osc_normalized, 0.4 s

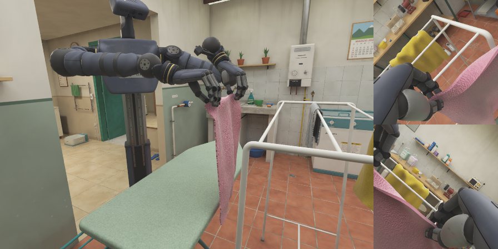R 643 227 1253, 26 46 -85, 42 74 53, 0, tips 16 36 126, 22 53 126, 4 49 127, -13 47 122, -27 49 110. L 516 355 1254, 4 2 -100, -86 -50 -4, 3, tips 15 -45 124, 21 -64 125, 4 -63 126, -13 -58 121, -28 -59 110. Camera 1171 -4 1323, -94 26 -23, 27 96 -3

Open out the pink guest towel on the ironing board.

[-0.161, -0.158, -0.393, -0.141, 0.085, -0.001, 1.00, 0.000, 0.000, 0.000, 0.000, 0.000, 0.000, 0.000, 0.000, 0.000, 0.000, 0.000, 0.000, 0.000, 0.000, 0.000, -0.162, -0.160, -0.397, -0.084, 0.151, 0.000, 1.00, 0.000, 0.000, 0.000, 0.000, 0.000, 0.000, 0.000, 0.000, 0.000, 0.000, 0.000, 0.000, 0.000, 0.000, 0.000]
